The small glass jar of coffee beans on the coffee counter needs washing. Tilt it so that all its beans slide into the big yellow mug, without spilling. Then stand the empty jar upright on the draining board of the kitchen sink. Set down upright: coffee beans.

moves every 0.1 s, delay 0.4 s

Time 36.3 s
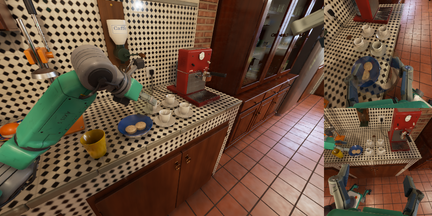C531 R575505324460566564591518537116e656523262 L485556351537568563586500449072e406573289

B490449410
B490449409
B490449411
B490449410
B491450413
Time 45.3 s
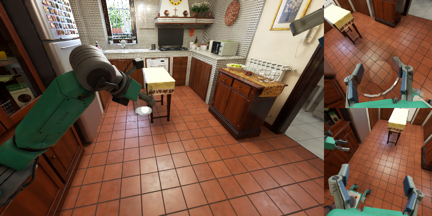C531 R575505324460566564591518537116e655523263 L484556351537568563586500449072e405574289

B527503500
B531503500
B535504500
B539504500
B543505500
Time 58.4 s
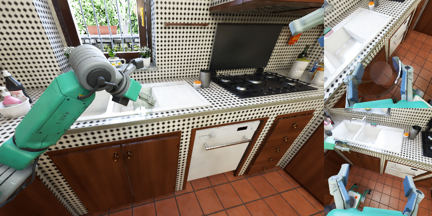C531 R575505324461566564591518537116e655523262 L484556351537568563586500449072e405574289

B550487481
B557485478
B564483476
B567482475
B568482474
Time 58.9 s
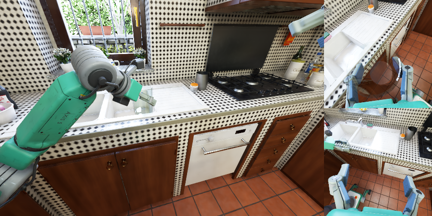C531 R575505324461566564591518537116e656523261 L484556352537568563586500449072e405574287

B568482474
B566483475
B561484477
B554486479
B545488483
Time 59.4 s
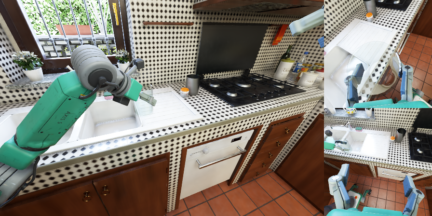C531 R575505324460566564591518537116e655523262 L484556351537568563586500449072e405573289

B535491487
B525494491
B514497495
hold
hold
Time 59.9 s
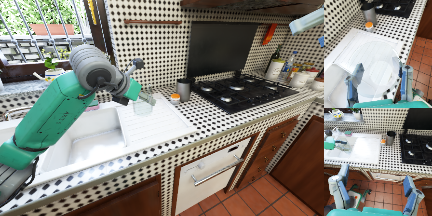C532 R575505324460566564591518537116e655523260 L484556351537569563586500449072e404573286

hold
hold
hold
hold
hold
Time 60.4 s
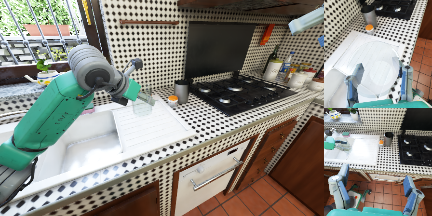C531 R574505324460566564591518538116e655522263 L483556351537568563586500449072e404574289

hold
hold
L499498500
L498499510500499500500e498491502
L496499521e493483503
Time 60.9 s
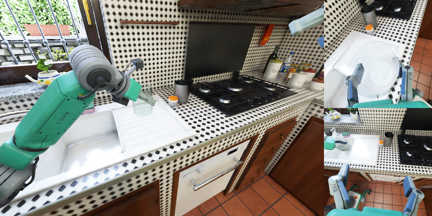C531 R575505324460566564591518537116e655523263 L484556351537568563586500449072e405574289

L494501531500498500500e491476504
L494504536500498500500e496480504
L493508542500497500500e506490504
L492513545500496499500
L492521547501495499500
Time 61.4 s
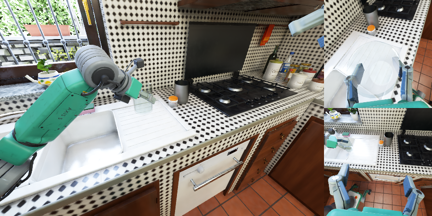C531 R575505324460566564591518537116e655523263 L483557357536569563587500450072e403570290

L493527546501495500500
L493534542501495500500
L494537537500495500500
L495539529500496500500e521511501
L496538522501496500500
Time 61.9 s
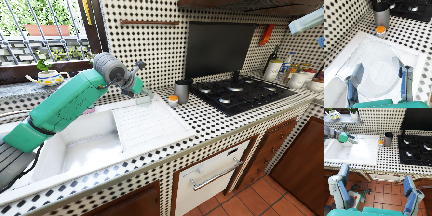C531 R575505324461566564591518537116e655523263 L480566383531569565590500457072e408565292

L497535514
L498531509
L499526504500500500500
L499520501
L499514500
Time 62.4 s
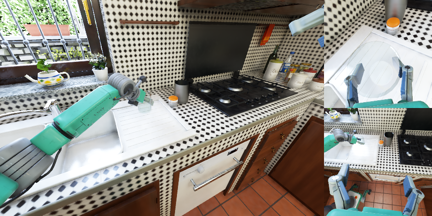C531 R575505324461566564591518537116e655523262 L477586398527569567593500463072e416570293

L499510499
L499504498
hold
hold
hold
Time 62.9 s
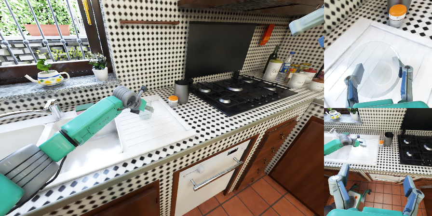C531 R575505324461566564591518537116e655523262 L477597400527569567593500463072e417574292

L499500499499500500540
L499500499499500500540
L499500499500500500540
L499500498500500500540
L499499498500500500532
L499498498
hold
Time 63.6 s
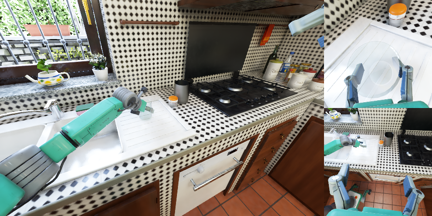C531 R575505324460566564591518537116e655523263 L477597400527569567593500463072e417574292

hold
L497492493
L493480484e489502498
L488468474
L486461468500500499500
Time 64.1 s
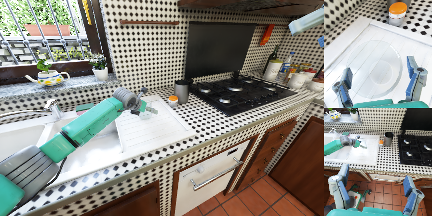C531 R575505324460566564591518537116e655523263 L477598400527569567593500463116e417574292

L485458465
L486457464
L487461467
L489466472e487492498
L493477481
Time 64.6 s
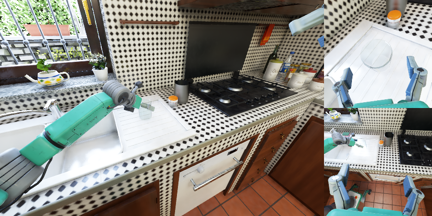C531 R574505324460566564591518537116e655523263 L473585389527569568593500463116e408574290

L497488490
hold
hold
hold
hold
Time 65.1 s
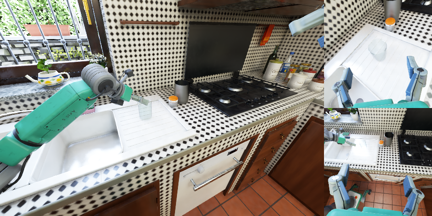C531 R575505324460566564591518537116e655523263 L468570376527569568593500463116e398571288

hold
hold
hold
hold
hold
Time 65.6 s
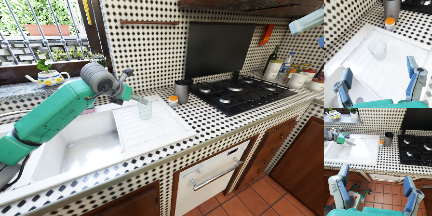C531 R575505324460566564591518537116e655523263 L468570376527569567593500463116e397570288

hold
hold
hold
hold
hold
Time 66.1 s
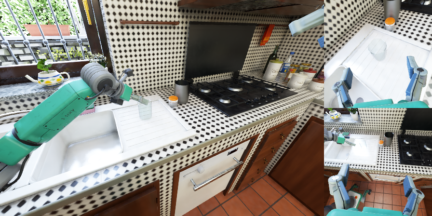C531 R575505324460566564591518537116e655523263 L468570376527569567593500463116e397570288

done
